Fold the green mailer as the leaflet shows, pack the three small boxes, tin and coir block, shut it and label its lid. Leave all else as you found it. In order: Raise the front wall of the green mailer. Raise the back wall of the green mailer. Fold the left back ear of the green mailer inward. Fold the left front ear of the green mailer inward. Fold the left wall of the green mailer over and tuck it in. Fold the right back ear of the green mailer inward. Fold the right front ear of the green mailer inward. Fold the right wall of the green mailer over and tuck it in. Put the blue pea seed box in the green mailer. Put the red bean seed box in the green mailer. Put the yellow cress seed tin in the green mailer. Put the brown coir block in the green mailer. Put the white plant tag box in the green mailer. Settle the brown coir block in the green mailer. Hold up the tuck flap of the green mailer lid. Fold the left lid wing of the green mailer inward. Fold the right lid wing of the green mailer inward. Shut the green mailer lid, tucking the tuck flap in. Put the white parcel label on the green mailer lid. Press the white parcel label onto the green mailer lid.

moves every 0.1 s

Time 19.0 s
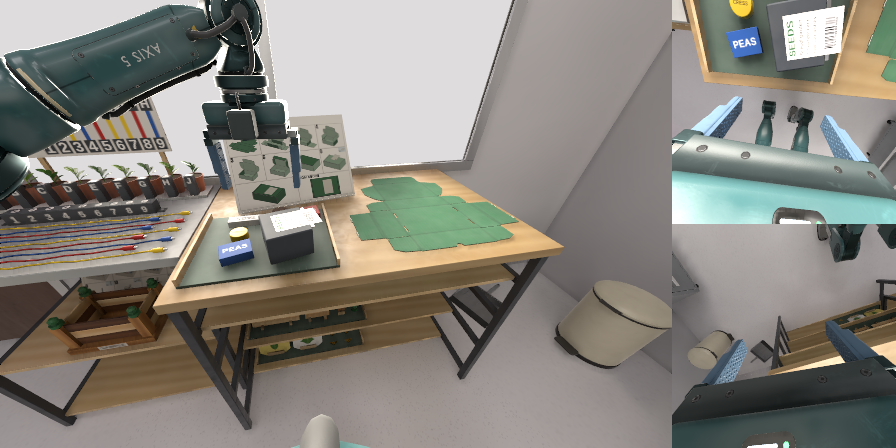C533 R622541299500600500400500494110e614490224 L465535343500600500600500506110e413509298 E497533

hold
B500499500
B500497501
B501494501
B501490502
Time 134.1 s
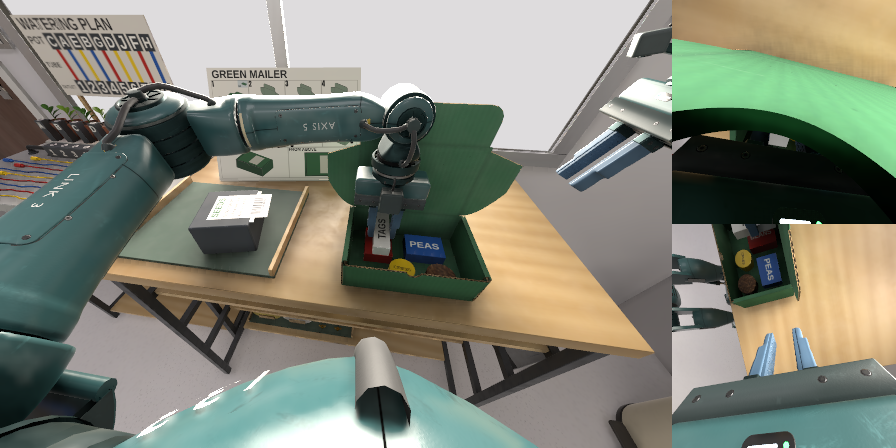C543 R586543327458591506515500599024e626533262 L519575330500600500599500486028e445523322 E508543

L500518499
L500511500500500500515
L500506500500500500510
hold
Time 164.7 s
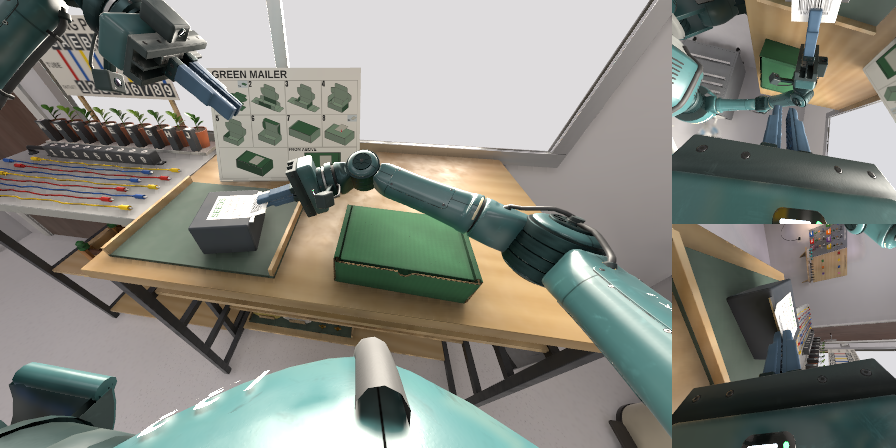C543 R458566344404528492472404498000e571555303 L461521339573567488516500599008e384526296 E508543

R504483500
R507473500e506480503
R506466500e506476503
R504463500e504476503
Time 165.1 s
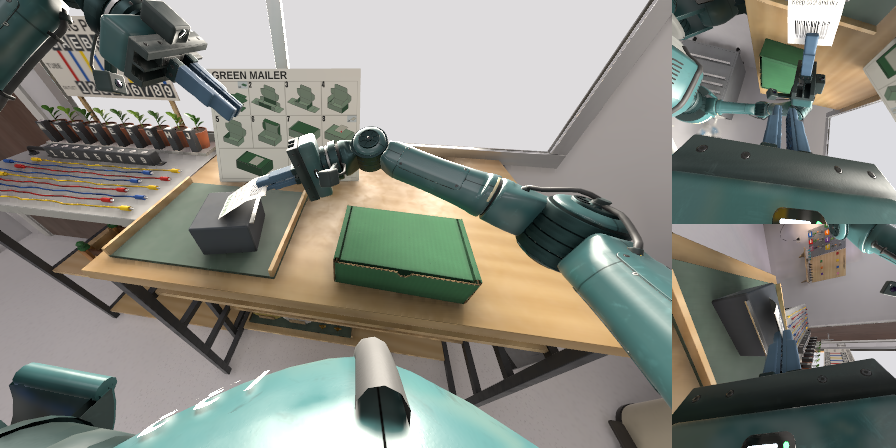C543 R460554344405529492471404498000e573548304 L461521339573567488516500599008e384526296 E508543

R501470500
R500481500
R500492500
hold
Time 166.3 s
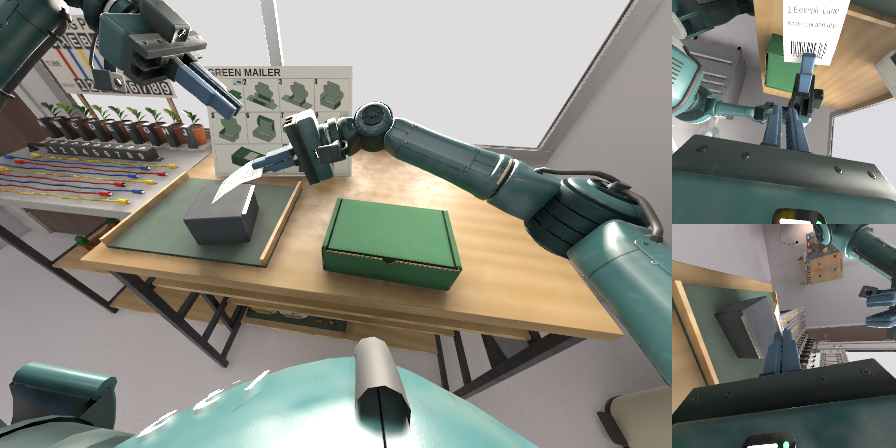C543 R460547344405529492471404498000e572542306 L461521339573567488516500599008e383526297 E508543

B473470499
B471467499
B469465499
B469465499
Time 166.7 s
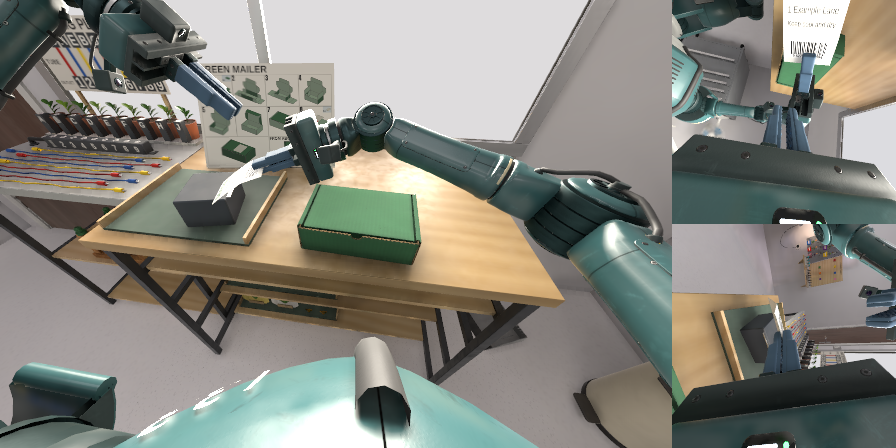C543 R460547344405529492471404498000e571542306 L461521339573567488516500599008e382526298 E508543

B470467499
B473469499
B476472499
B479476499
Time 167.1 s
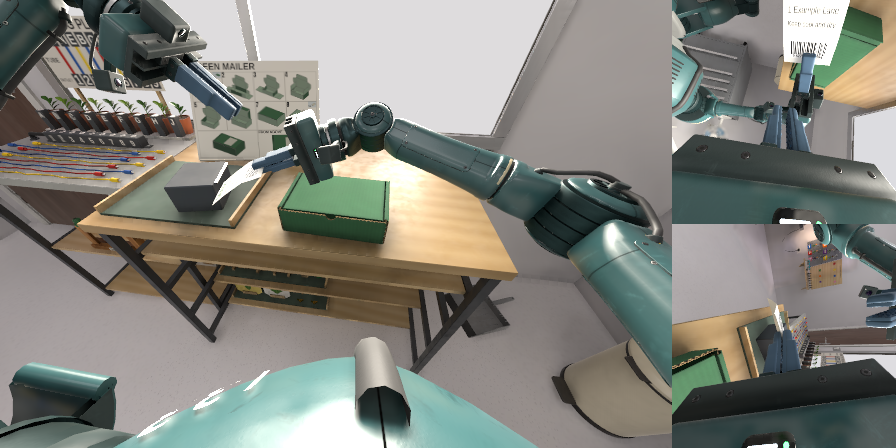C543 R460547344405529492471404498000e572542306 L461521339573567488516500599008e382526297 E508543

B484482500
B489488500
B495494500
hold
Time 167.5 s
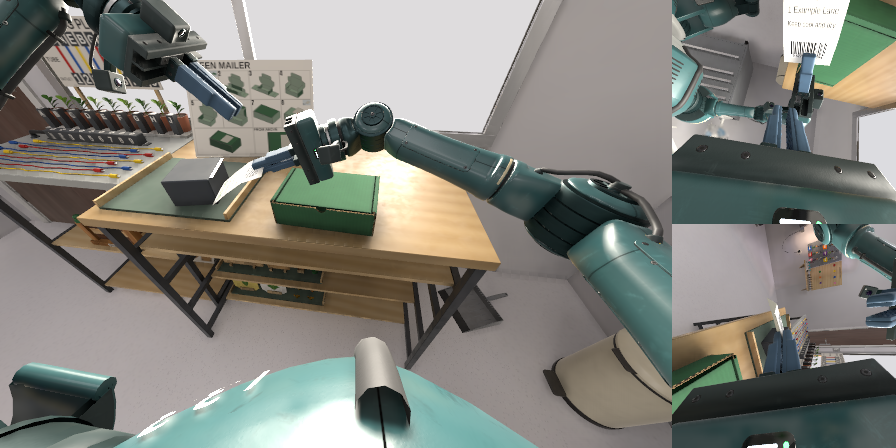C543 R460547344405529492471404498000e573542305 L461521339573567488516500599008e384526296 E508543

hold
hold
hold
hold
Re497509500
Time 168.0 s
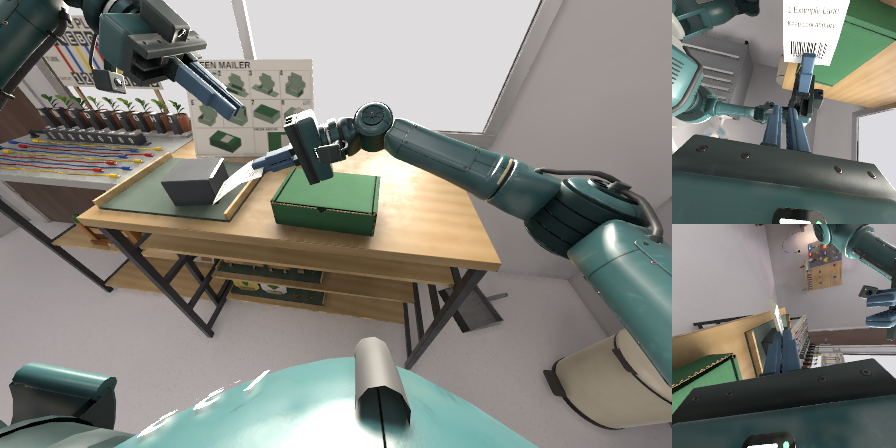C543 R460547344405529492471404498000e573542304 L461521339573567488516500599008e384526296 E508543

Re495518499
R500501500e492525498
Re490524498
Re488525497
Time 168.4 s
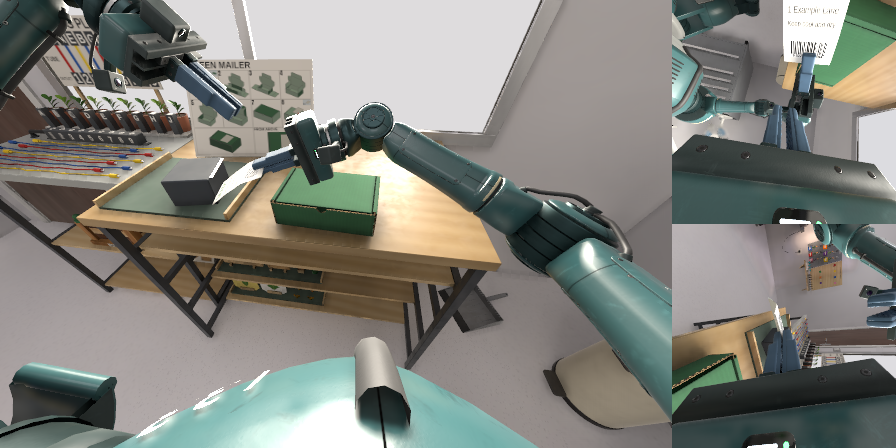C543 R460547344405529492471404497000e570551304 L461521339573567488516500599008e384526296 E508543

Re485526496
R500501500e483526495
Re483522495
hold
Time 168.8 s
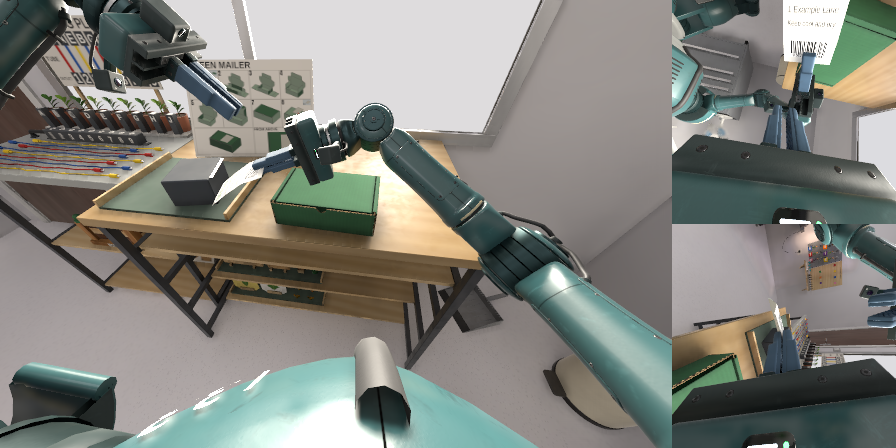C543 R460547344405529492471404497000e563562302 L461521339573567488516500599008e384526296 E508543

hold
hold
hold
R508501502500505500500
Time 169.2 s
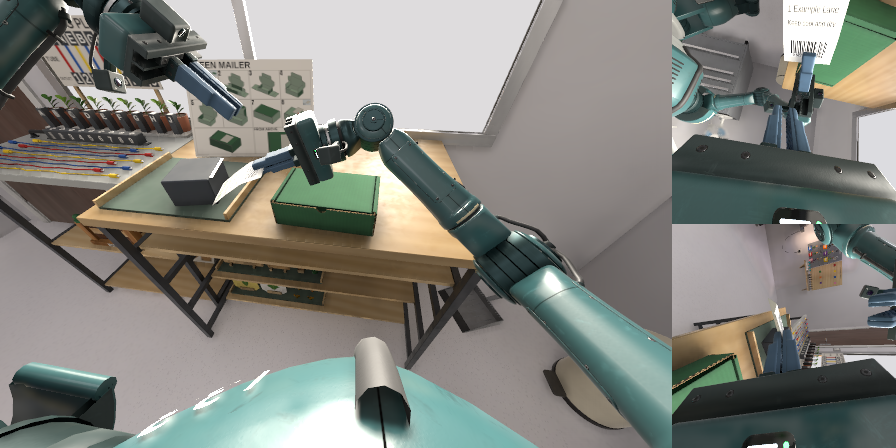C543 R460547344405529492471404497000e563562301 L461521339573567488516500599008e384526296 E508543

R516503505500512500500
R519503507500519501500
R519502506500525502500e532511488
R519501506501527502500e530509487
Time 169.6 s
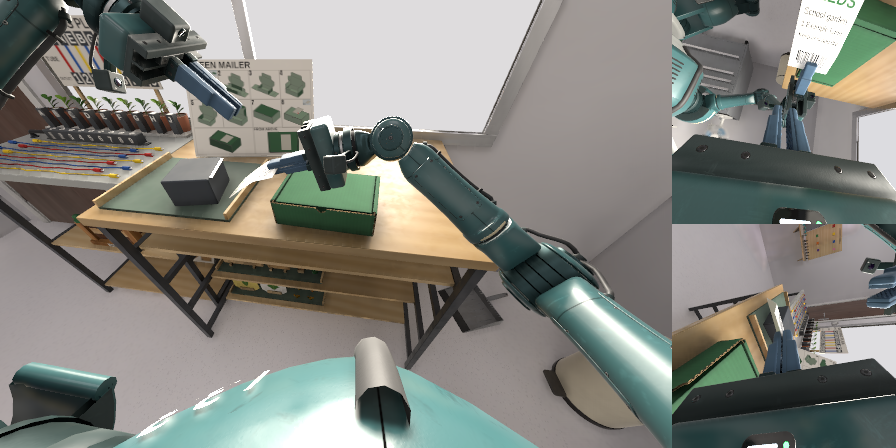C543 R468548346406528518473404505000e575566298 L461521339573567488516500599008e384526296 E508543

R519500506501528503500e522509488
R518500505501528503500e510514489
R518500505501528502500e497522489
R519500507502528502500e487525490
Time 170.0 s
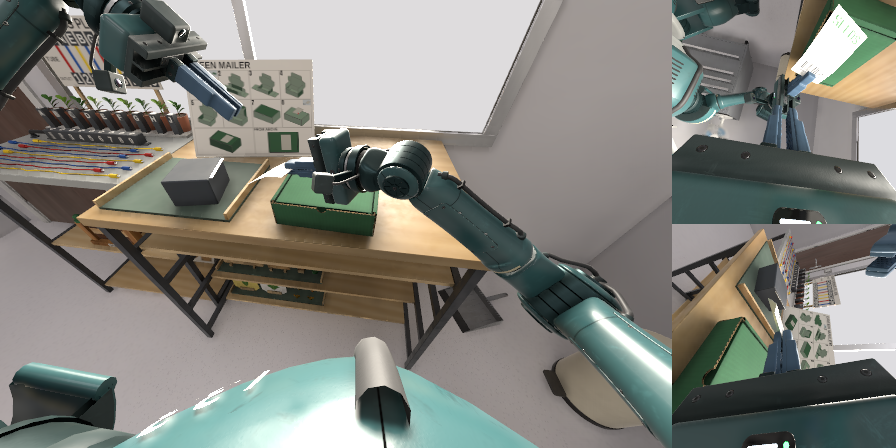C543 R476548348420524555480403513000e580573293 L461521339573567488516500599008e384526296 E508543

R519500508502528502500 L500503503500500501500
R519500508502529502500 L499514517501500507500
R519499507502529502500 L498525532502501513500
R520501507502529501500e473512497 L497531540503501515500
